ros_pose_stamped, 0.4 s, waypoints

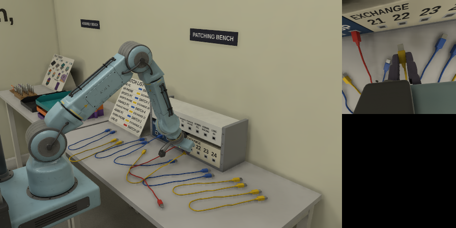R 635 -58 822, 56 4 -83, 6 -100 -1, 14. Base. Camera -250 -969 1446, 62 71 -33, 75 -66 0
pose: {position: {x: 0.6355, y: -0.0576, z: 0.8216}, orientation: {x: -0.956, y: -0.029, z: -0.292, w: 0.013}}
gripper: {position: 0.0139}
base: {forward: 0.0000, left: 0.0000, turn_left: 0.000}

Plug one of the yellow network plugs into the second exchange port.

pose: {position: {x: 0.6728, y: -0.0614, z: 0.7990}, orientation: {x: -0.956, y: 0.005, z: -0.294, w: -0.001}}
gripper: {position: 0.0080}
base: {forward: 0.0000, left: 0.0001, turn_left: 0.000}
